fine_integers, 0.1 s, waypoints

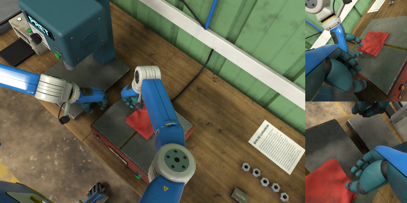R 566 131 39, 7 -34 -94, -18 92 -34, 24, tips 15 28 125, 21 66 125, 4 66 125. L 438 211 105, 0 0 -100, -93 37 0, 24, tips 15 -27 124, 21 -66 126, 4 -67 125. Base. Camera 233 -165 937, 39 26 -89, 65 -76 6
56577,13142,3904,-2989,30456,-5387,2355,1528,2765,12487,2108,6619,12540,438,6621,12534,43772,21061,10483,-17655,25950,46,2406,1515,-2732,12403,2080,-6615,12565,374,-6661,12502,0,0,0

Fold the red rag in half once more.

56597,13359,6009,-2613,30706,-4705,2390,1533,2759,12489,2109,6632,12557,441,6628,12531,43772,20905,10526,-17664,25969,102,2417,1513,-2714,12405,2093,-6588,12522,377,-6667,12499,17,-47,0
